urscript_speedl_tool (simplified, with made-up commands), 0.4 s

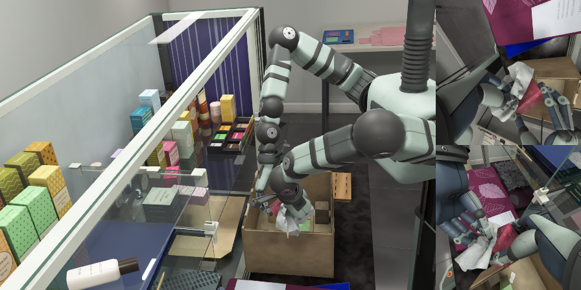R 95 743 1026, 53 79 -30, -83 43 -35, 68, tips 13 0 106, 17 82 106, 2 79 105, -11 79 102. L 117 735 998, -14 48 87, -62 -72 30, 0, tips 10 -37 104, 18 -41 105, 3 -42 107, -10 -38 102. Base. Camera 1093, -5 46 88, 99 11 0

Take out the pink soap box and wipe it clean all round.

right: speedl(in_tool([0.000, 0.001, 0.000, 0.00, 0.00, 0.00]), a=5)
right: rq_move(86)
right: set_thumb([0.000, 0.000, 0.000])
right: set_index([0.000, 0.000, 0.000])
right: set_middle([0.000, 0.000, 0.000])
right: set_ring([0.000, 0.000, 0.000])
left: speedl(in_tool([0.096, 0.028, 0.000, 0.00, 0.00, 0.00]), a=5)
left: rq_move(255)
left: set_thumb([0.000, 0.000, 0.000])
left: set_index([0.000, 0.000, 0.000])
left: set_middle([0.000, 0.000, 0.000])
left: set_ring([0.000, 0.000, 0.000])
set_base([0.000, 0.000, 0.000])
